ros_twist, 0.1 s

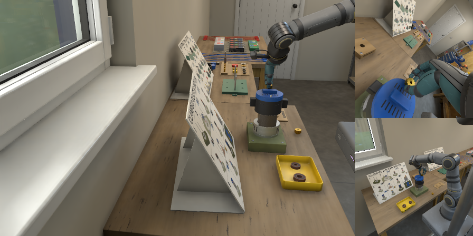R 447 -36 208, 0 -1 -100, -2 -100 1, 21, tips 14 23 104, 19 56 105, 3 58 106. Base. Camera 573 1120 575, 16 -90 -40, -99 -17 -1

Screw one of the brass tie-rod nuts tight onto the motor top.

twist: {linear: {x: 0.024, y: -0.016, z: 0.056}, angular: {x: 0.00, y: 0.01, z: 0.77}}
gripper: {position: 0.029}
thumb: {thumb_x: -0.001, thumb_y: -0.035, thumb_z: 0.000}
index: {index_x: 0.008, index_y: 0.049, index_z: 0.001}
middle: {middle_x: 0.000, middle_y: 0.038, middle_z: 0.000}
cmd_vel: {linear: {x: 0.000, y: 0.000}, angular: {z: 0.00}}
